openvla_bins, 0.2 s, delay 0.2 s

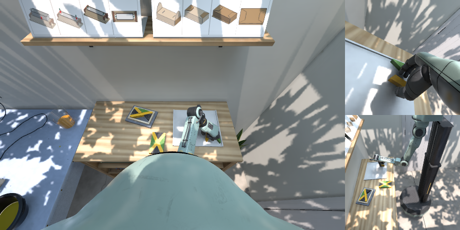R 245 137 936, 0 56 83, 94 28 -18, 42, tips 19 26 148, 30 86 150, 8 87 150, -13 49 80. Base. Head 0 56. Camera 891, 0 -56 -83

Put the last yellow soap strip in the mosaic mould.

128 129 130 128 128 128 93 128 128 128 128 128 128 128 128 128 128 128 128 128 128 128 128 128
